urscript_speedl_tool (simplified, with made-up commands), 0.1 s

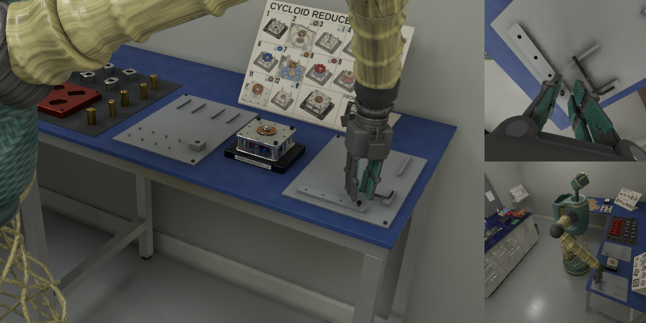R 277 675 1086, 0 100 0, 99 0 17, 22. Base. Camera 722, 2 50 87, 100 -5 0

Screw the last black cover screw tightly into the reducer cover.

speedl(in_tool([0.002, -0.013, 0.035, 0.00, 0.00, 0.00]), a=5)
rq_move(204)
set_base([0.000, 0.000, 0.00])
